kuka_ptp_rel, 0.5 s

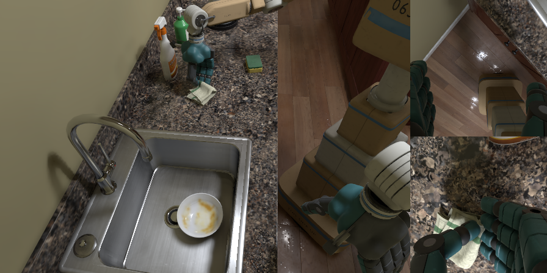R joints 17 50 74 -129 88 -39, 510 -558 910, 14 5 -99, -84 -52 -14, 0, tips 0 -11 176, 43 14 182, 14 14 182, -14 14 182, -43 14 182. L joints 53 15 64 18 -115 99, 651 242 1036, 0 0 -100, 0 -100 0, 156, tips 0 97 180, 43 -93 183, 14 -93 183, -14 -93 183, -43 -93 183. Torso joints 630. Camera 974 258 1650, -32 -56 -77, -81 58 -8

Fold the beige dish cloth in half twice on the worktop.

R: PTP_REL {A1 -2.53, A2 2.05, A3 11.69, A4 -1.99, A5 -1.25, A6 5.91}
